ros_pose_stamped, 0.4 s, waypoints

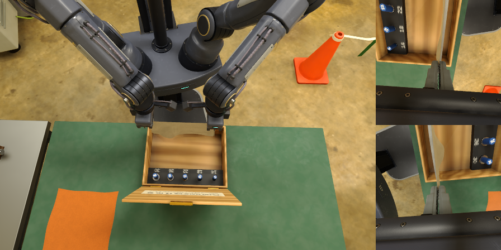R 345 -95 234, 0 0 -100, 97 -24 0, 2. L 396 116 231, 0 -1 -100, -97 24 -1, 2. Base. Camera 689 -24 1002, -37 7 -93, 20 98 -1
right_pose: {position: {x: 0.3447, y: -0.0947, z: 0.2339}, orientation: {x: 0.788, y: 0.615, z: -0.001, w: 0.001}}
right_gripper: {position: 0.0021}
left_pose: {position: {x: 0.3960, y: 0.1158, z: 0.2307}, orientation: {x: -0.617, y: 0.787, z: -0.004, w: 0.000}}
left_gripper: {position: 0.0021}
base: {forward: 0.0000, left: 0.0000, turn_left: 0.000}

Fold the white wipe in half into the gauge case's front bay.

right_pose: {position: {x: 0.3333, y: -0.0724, z: 0.1591}, orientation: {x: 0.788, y: 0.615, z: -0.001, w: -0.002}}
right_gripper: {position: 0.0028}
left_pose: {position: {x: 0.3856, y: 0.1382, z: 0.1573}, orientation: {x: -0.617, y: 0.787, z: -0.001, w: 0.002}}
left_gripper: {position: 0.0030}
